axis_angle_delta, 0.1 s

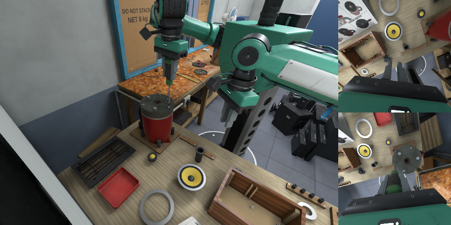R 584 52 371, 0 0 -100, 33 -95 0, 29. L 502 284 297, 0 0 -100, -22 -98 0, 15. Base. Camera 837 516 602, -39 -69 -61, -88 46 4

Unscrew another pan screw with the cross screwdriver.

right position: 0.0 -0.2 0.0; rotation: 0.00 0.00 -1.00 23.7; gripper: 0.0
left position: 0.0 0.0 0.0
base: 0.0 0.0 0.0
